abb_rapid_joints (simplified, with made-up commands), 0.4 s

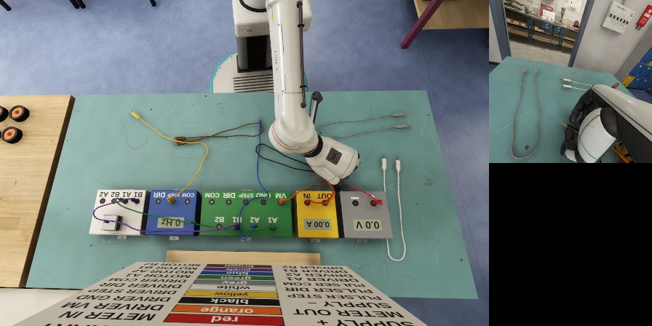R joints 0 51 68 -114 -70 124, 732 166 9, -24 16 -96, 55 84 0, 5, tips 24 48 155, 26 85 157, 9 62 105, -14 57 94, -31 55 85. Torso joints 495. Base. Camera 983 -98 774, -32 -2 -95, 7 100 -5
MoveAbsJ [-0.2,51.5,68.4,-113.9,-70.4,124.2], v10, fine, tool0;
g_MoveTo 4.6;
Set_thumb [23.9,47.9,155.0];
Set_index [25.6,85.5,157.1];
Set_middle [8.6,62.0,105.4];
Set_ring [-14.0,56.8,94.0];
Set_little [-30.6,55.2,84.9];
Set_torso [495.0];
Set_base [0.0,0.0,0.0];

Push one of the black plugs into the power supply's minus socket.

MoveAbsJ [-0.1,51.9,68.8,-113.7,-69.8,123.3], v20, fine, tool0;
Set_thumb [24.5,47.7,155.5];
Set_index [25.5,85.4,157.0];
Set_middle [8.5,62.1,105.6];
Set_ring [-14.2,57.0,93.3];
Set_little [-30.4,55.2,85.0];
Set_base [-0.1,0.2,0.0];
